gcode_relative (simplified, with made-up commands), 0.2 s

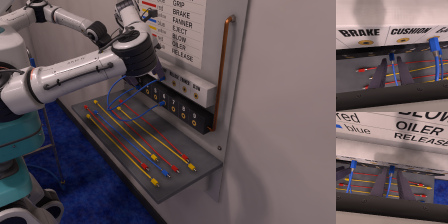R 560 -119 265, 43 0 -90, 0 -100 0, 28. L 558 69 153, 43 -23 -87, 0 -97 25, 28. Camera 7 -901 687, 52 67 -53, 80 -61 1

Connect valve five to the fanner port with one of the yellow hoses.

T1 G91 G1 X-11.9 Y-2.7 Z13.6 A0.0 B0.0 C-0.5 S28.4
T2 G91 G1 X-10.8 Y8.2 Z13.5 A0.0 B-0.1 C0.5 S28.4
